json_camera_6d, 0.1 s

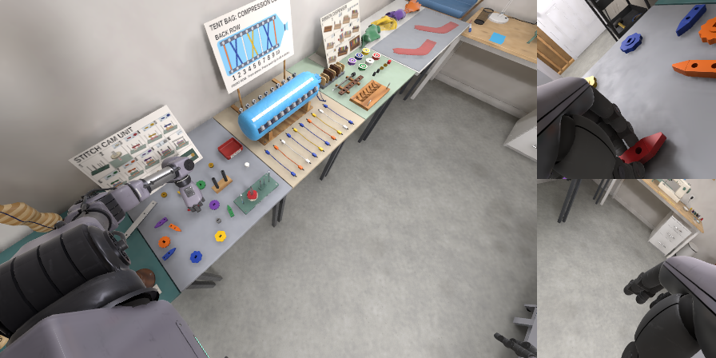R 509 414 446, 0 47 88, 71 -62 33, 96, tips 15 -12 123, 26 105 124, 5 106 125, -16 106 122, -40 102 103. L -341 125 932, 0 47 88, -50 -77 40, 14, tips 15 -31 124, 22 -60 125, 5 -59 125, -11 -40 63, -27 -38 57. Base. Head 45 62. Camera 899, 0 -47 -88
{"right": {"position": [0.509, 0.414, 0.446], "rotation": [-0.707, -0.625, 0.331, 0.708, -0.624, 0.331], "gripper": 0.096, "thumb": [0.015, -0.012, 0.123], "index": [0.026, 0.105, 0.124], "middle": [0.005, 0.106, 0.125], "ring": [-0.016, 0.106, 0.122], "little": [-0.040, 0.102, 0.103]}, "left": {"position": [-0.341, 0.125, 0.932], "rotation": [-0.867, 0.439, -0.237, -0.499, -0.767, 0.404], "gripper": 0.014, "thumb": [0.015, -0.031, 0.124], "index": [0.022, -0.060, 0.125], "middle": [0.005, -0.059, 0.125], "ring": [-0.011, -0.040, 0.063], "little": [-0.027, -0.038, 0.057]}, "base": [0.000, 0.000, 0.000], "head": [0.786, 1.083]}

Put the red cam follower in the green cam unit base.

{"right": {"position": [0.509, 0.414, 0.446], "rotation": [-0.707, -0.625, 0.331, 0.708, -0.624, 0.331], "gripper": 0.096, "thumb": [0.015, -0.012, 0.123], "index": [0.026, 0.105, 0.124], "middle": [0.005, 0.106, 0.125], "ring": [-0.016, 0.106, 0.122], "little": [-0.040, 0.102, 0.103]}, "left": {"position": [-0.341, 0.121, 0.923], "rotation": [-0.866, 0.441, -0.237, -0.500, -0.767, 0.402], "gripper": 0.000, "thumb": [0.016, -0.042, 0.121], "index": [0.022, -0.054, 0.124], "middle": [0.005, -0.053, 0.123], "ring": [-0.011, -0.040, 0.061], "little": [-0.027, -0.038, 0.055]}, "base": [0.000, 0.000, 0.000], "head": [0.788, 1.080]}
